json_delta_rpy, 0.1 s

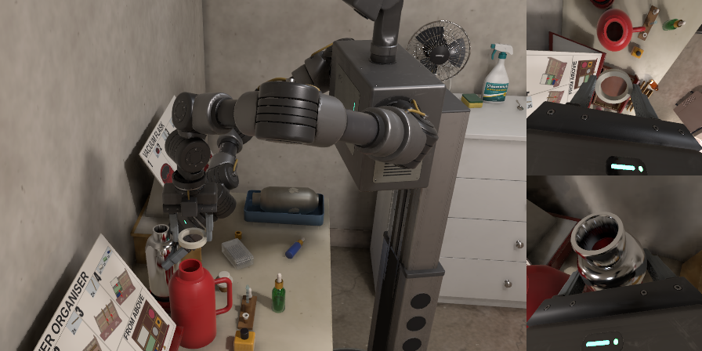R 624 71 1013, 77 27 -57, 34 -94 0, 91. L 536 282 1221, 0 0 -100, -100 9 0, 61. Base. Camera 525 1297 1955, -12 -86 -50, -99 13 1

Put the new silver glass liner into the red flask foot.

{"right": {"position": {"x": 0.2, "y": 0.0, "z": -0.5}, "grip": 0.77}, "left": {"grip": 0.50}}
